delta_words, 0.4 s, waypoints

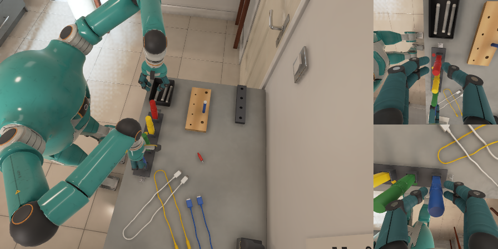R -156 835 295, 0 100 0, -2 0 -100, 31, tips 0 -25 145, 12 24 147, -12 23 146. L -117 750 559, -12 99 2, 98 12 -15, 24, tips 0 21 146, 12 -20 146, -12 -21 146. Base. Camera 948, 1 89 47, 100 -2 0

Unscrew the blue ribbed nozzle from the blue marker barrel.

R right 0 tipaway 0 close 4t500503501i500496500m500497501 L open 1t500500500i500500500m500500500 B500500500
